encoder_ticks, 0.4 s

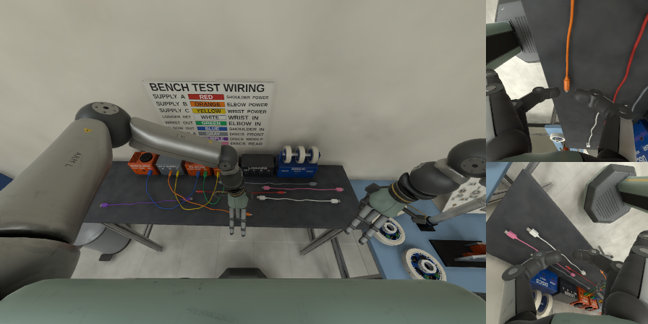R joints 95 93 -101 129 -78 2 -18, 347 -400 165, 5 16 -99, -80 59 6, 15, tips 0 -17 129, 23 103 129, 0 15 130, -23 103 129. L joints 89 15 -118 105 -54 -3 -13, 405 -1 43, -8 -16 -98, 98 -19 -5, 19, tips 0 19 129, 23 -102 130, 0 -18 131, -23 -102 130. Torso joints 847. Base. Head 0 51. Camera 131 -2 708, 63 0 -78, 0 -100 0
3128,3111,901,3515,1164,2070,1840,15,0,-17,129,23,103,129,0,15,130,-23,103,129,3058,2222,708,3247,1435,2010,1897,19,0,19,129,23,-102,130,0,-18,131,-23,-102,130,847,0,0,2048,2049,2628

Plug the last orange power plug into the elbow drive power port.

3128,3111,901,3514,1165,2070,1840,15,0,-17,129,23,103,129,0,15,130,-23,102,130,3041,2220,703,3237,1443,1995,1904,15,0,16,128,23,-102,130,0,-14,129,-23,-102,130,847,0,0,2048,2050,2627
